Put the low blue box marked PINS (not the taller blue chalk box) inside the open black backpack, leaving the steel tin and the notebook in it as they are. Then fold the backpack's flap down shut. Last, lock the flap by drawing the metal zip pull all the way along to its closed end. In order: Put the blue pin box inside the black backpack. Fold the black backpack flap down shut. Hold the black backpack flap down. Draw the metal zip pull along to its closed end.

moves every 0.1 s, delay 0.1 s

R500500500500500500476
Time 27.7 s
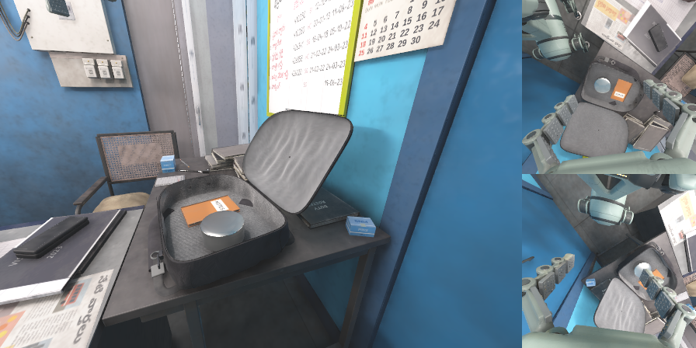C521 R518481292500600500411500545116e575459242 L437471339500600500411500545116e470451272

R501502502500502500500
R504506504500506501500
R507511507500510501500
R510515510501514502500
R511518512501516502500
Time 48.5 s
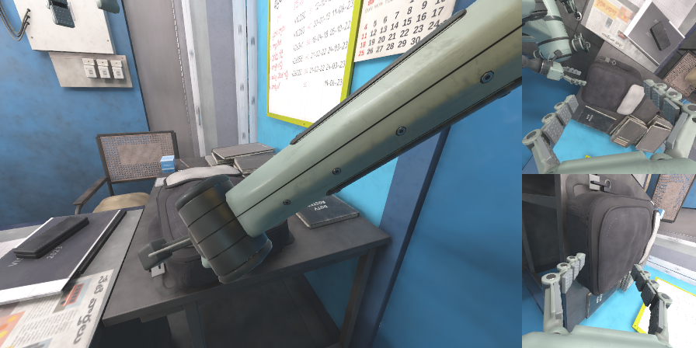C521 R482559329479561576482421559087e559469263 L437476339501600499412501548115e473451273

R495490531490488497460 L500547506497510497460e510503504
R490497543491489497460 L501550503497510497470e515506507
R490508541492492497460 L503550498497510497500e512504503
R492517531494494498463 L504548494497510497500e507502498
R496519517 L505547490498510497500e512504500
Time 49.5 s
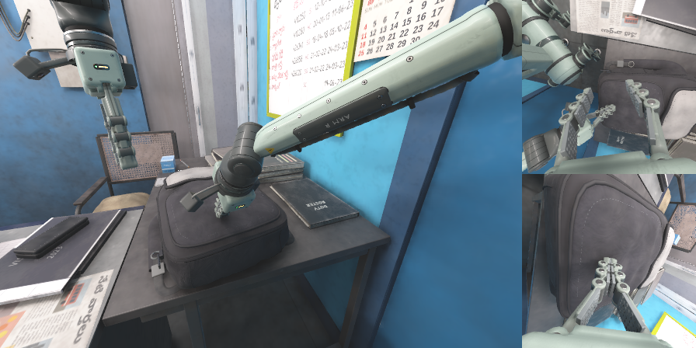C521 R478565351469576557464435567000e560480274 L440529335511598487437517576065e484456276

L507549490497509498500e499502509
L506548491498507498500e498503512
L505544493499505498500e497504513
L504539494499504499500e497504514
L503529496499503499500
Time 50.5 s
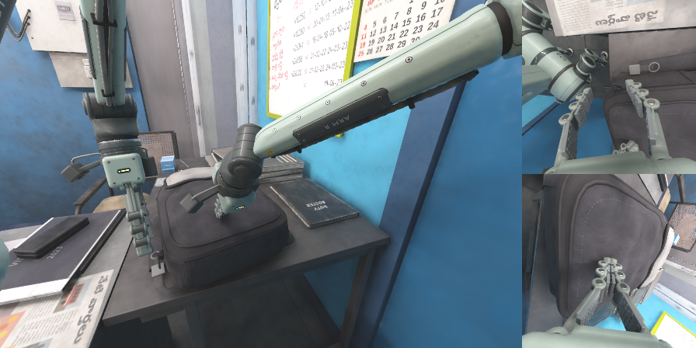C521 R478565351469576557464435566000e560480273 L445565327513597479453525585065e482458286

hold
L500501501
L500501502
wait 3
L503510499
L505519498
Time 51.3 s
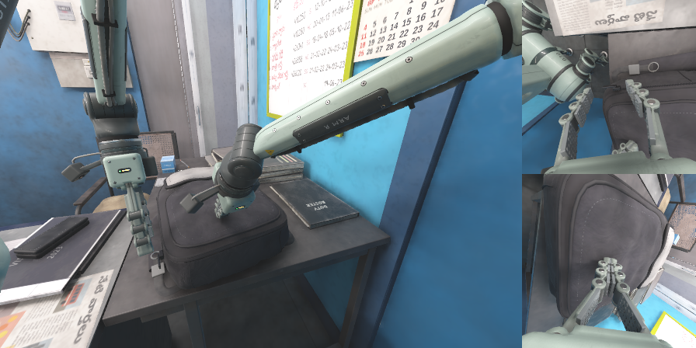C521 R478565351469576557464435566000e560480273 L445565328513597479453525585065e482459286

L505524497
L504525497e496503509
L503521497
L502513498
L501507499
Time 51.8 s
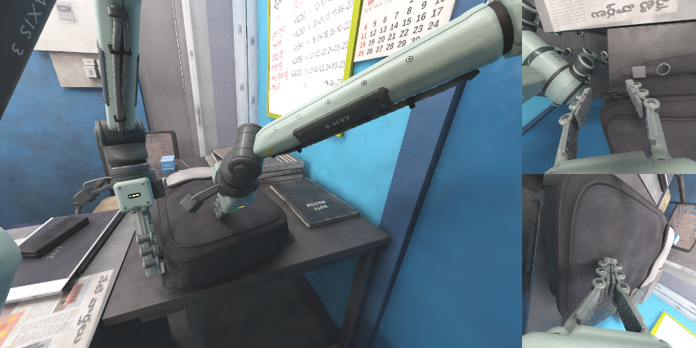C521 R478565351469576557464435566000e560480273 L447576326513597479453525585065e482461291

hold
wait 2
L499500501500500500460
L500500501500500500460
L500500501500500500460
hold
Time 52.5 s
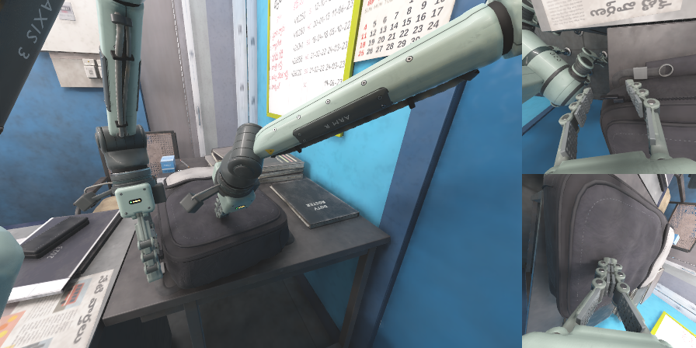C521 R478565351469576557464435566000e560480273 L448578326513597479453525585063e481461292

L500501500500500500460
L500501500500500500460
L500501501500500500465
hold
hold
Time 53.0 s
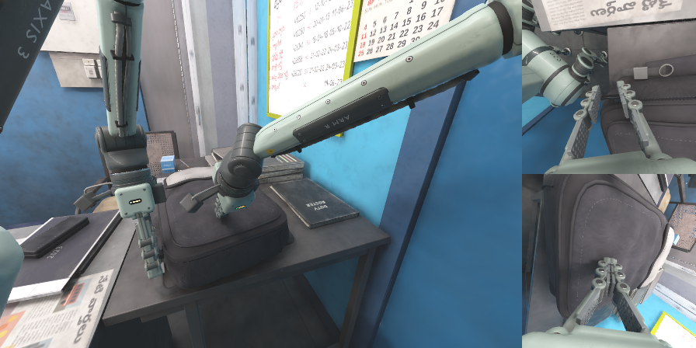C521 R478565351469576557464435566000e560480273 L448578325513597479453525585033e481461292

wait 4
L494502510
L488503521
L483504531
L480504536e482511526
L478504539e480512526
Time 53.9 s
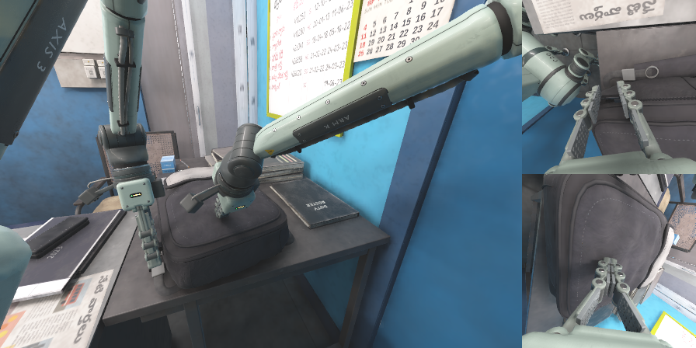C521 R478565351469576557464435566000e560480274 L443578333514597479454525585033e478464299

L478504539
L479504538
L479504538
L478504539
L478504539e479517521
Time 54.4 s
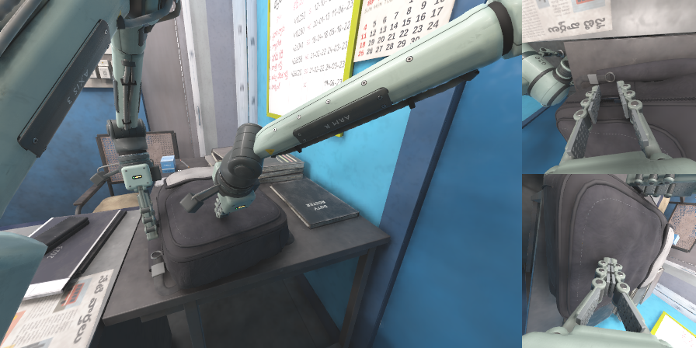C521 R478565351469576557464435566000e560480273 L432578354514597478454526585033e468472313

L478504538
L477504538
L477504539
L477503537
L481503531
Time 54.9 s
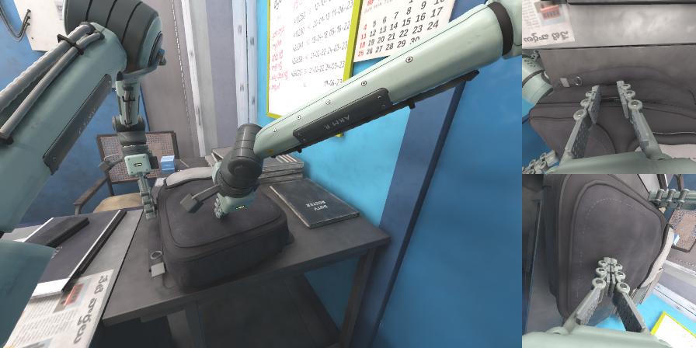C521 R478565351468576557464435566000e560480273 L420578375514597478454526585033e456484325

L485503524
L489503517e494516509
L492503512e499512507
Le500507503
L497503503
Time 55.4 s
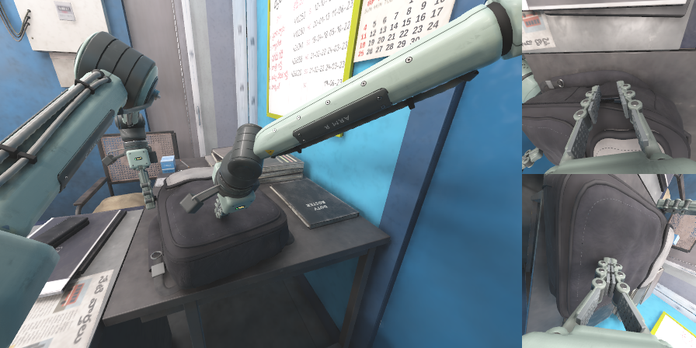C521 R478565351469576557463435566000e560480273 L414578387514597479454525585033e450495331

hold
hold
L500502501500500500500
hold
hold
hold
L500501501
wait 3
R500506499498500499540 L500501501500500500535
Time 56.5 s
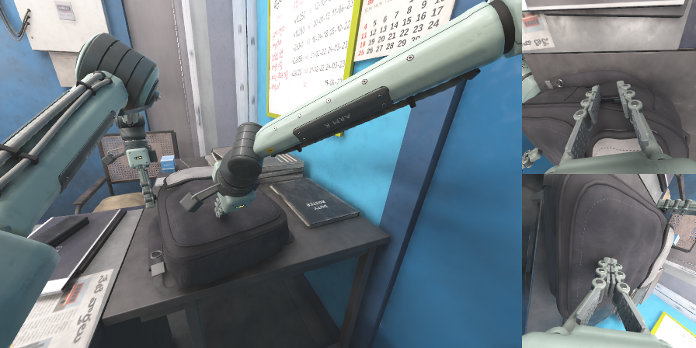C521 R478564351469576557463435566000e560480273 L414578387514597479454525585033e450494331

R500497499498500499540
R501486497499500499540
R508471491500500500540
R516464483500500500540 L499500500
R523468477500500500540 L494492499500500501500
